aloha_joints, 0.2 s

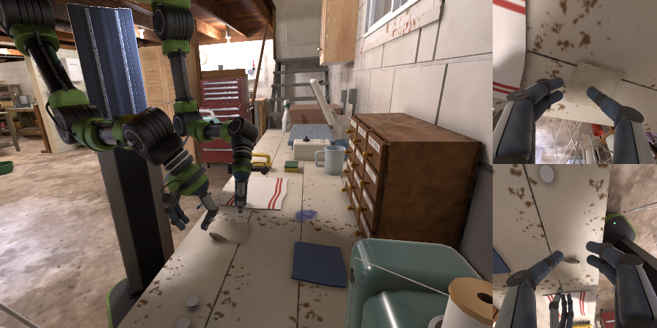R joints -20 29 69 22 -68 155, 622 33 968, -15 5 -99, -70 -71 7, 34, tips 0 -26 146, 12 25 147, -12 25 147. L joints 11 -2 100 34 -68 135, 507 226 907, 2 -12 -99, 85 -52 7, 34, tips 0 26 145, 12 -25 147, -12 -25 147. Torso joints 754. Camera 1137 -127 1278, -81 49 -31, 53 85 -5
[0.186, -0.042, 1.737, 0.598, -1.182, 2.348, 0.27, 0.000, 0.026, 0.145, 0.012, -0.025, 0.147, -0.012, -0.025, 0.147, -0.351, 0.498, 1.212, 0.386, -1.188, 2.710, 0.27, 0.000, -0.026, 0.146, 0.012, 0.025, 0.147, -0.012, 0.025, 0.147, 0.754]

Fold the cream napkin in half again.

[0.011, -0.002, 1.691, 0.343, -1.075, 2.626, 0.27, 0.000, 0.026, 0.146, 0.012, -0.025, 0.147, -0.012, -0.025, 0.147, -0.263, 0.474, 1.281, 0.419, -1.265, 2.643, 0.27, 0.000, -0.026, 0.146, 0.012, 0.025, 0.147, -0.012, 0.025, 0.147, 0.754]
